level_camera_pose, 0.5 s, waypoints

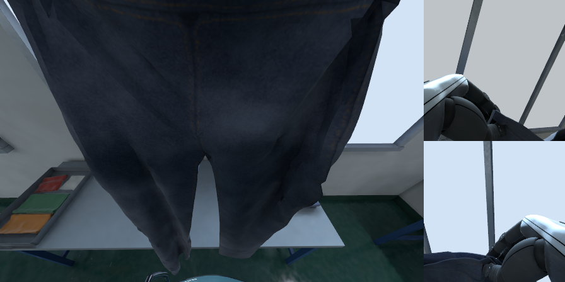R 166 -42 195, -71 70 10, 0 -14 99, 0, tips 15 43 122, 20 57 125, 4 55 124. L -170 -42 197, 88 47 4, 0 9 -100, 0, tips 15 -42 122, 20 -55 125, 4 -55 125. Base. Head 0 40. Camera 1013, 0 64 77, 100 0 0
R542490299429570510500486599000t500500500i500500500m500500500 L458489299588547504500509400000t500500500i500500500m500500500 B500500500 E500500

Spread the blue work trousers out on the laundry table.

R542500296429570510500486599000t503521490i499483493m501494497 L457500297588547504500509400000t503477489i500517492m501507497
